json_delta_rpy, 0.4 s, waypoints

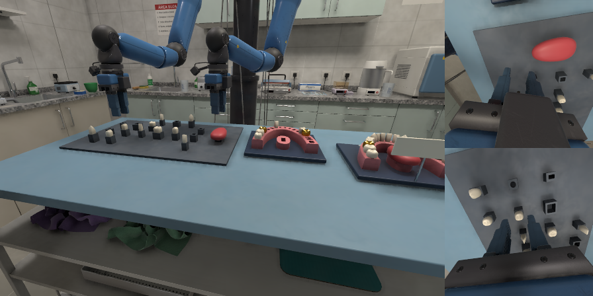R 554 -339 997, 0 0 -100, -100 0 0, 33. L 445 -16 995, 1 1 -100, 95 -31 0, 32. Base. Camera 1162 164 1151, -90 -21 -38, -23 97 0

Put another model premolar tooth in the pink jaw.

{"right": {"position": {"x": 0.2, "y": 0.0, "z": 0.1}}, "left": {"position": {"x": -19.2, "y": -108.3, "z": -0.6}, "rotation": {"roll": -0.2, "pitch": 0.2, "yaw": 18.4}}, "base": {"forward": -0.1, "left": -0.1, "turn_left": 0.0}}
